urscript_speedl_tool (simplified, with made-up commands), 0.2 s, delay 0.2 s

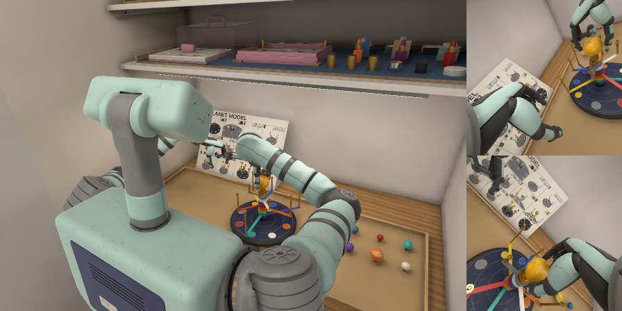R 67 542 819, 0 100 0, 54 0 84, 33, tips 13 7 105, 13 68 106, 5 37 60. L -84 542 946, 8 98 -15, -89 0 -46, 32, tips 13 -9 105, 13 -69 105, 5 -36 63. Base. Camera 737, -3 48 88, 100 6 0

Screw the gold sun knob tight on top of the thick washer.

right: speedl(in_tool([0.000, 0.000, 0.000, 0.00, 0.00, 0.00]), a=5)
right: rq_move(196)
right: set_thumb([0.008, 0.029, 0.000])
right: set_index([-0.003, -0.027, -0.004])
right: set_middle([0.000, 0.000, 0.000])
left: speedl(in_tool([0.000, 0.000, 0.000, 0.00, 0.00, 0.00]), a=5)
left: rq_move(155)
left: set_thumb([0.000, 0.000, 0.000])
left: set_index([0.000, 0.000, 0.000])
left: set_middle([0.000, 0.000, 0.000])
set_base([0.000, 0.000, 0.00])
